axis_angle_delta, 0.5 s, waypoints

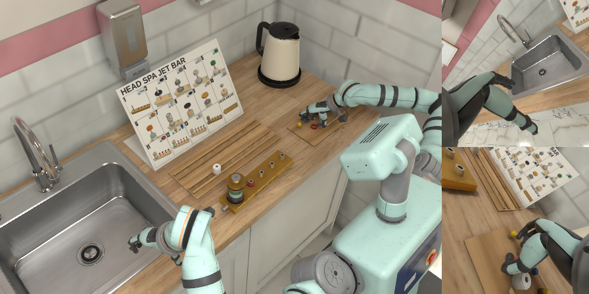R 513 -300 36, 4 3 -100, 92 39 5, 22, tips 14 15 90, 14 64 91, 5 36 63. L 356 477 272, 0 1 -100, -91 -42 -1, 81, tips 13 10 103, 18 -89 104, 3 -90 105. Base. Camera -89 690 1118, 50 -46 -73, -68 -73 -1

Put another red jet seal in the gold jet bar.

right position: 0.2 -2.4 -1.2; rotation: -0.33 -0.04 -0.94 1.7; gripper: 2.2; thumb: 0.0 0.1 0.0; index: 0.0 -0.2 0.0; middle: 0.0 0.0 0.0
left rotation: -0.33 0.64 -0.69 0.6
base: 0.0 0.0 0.0
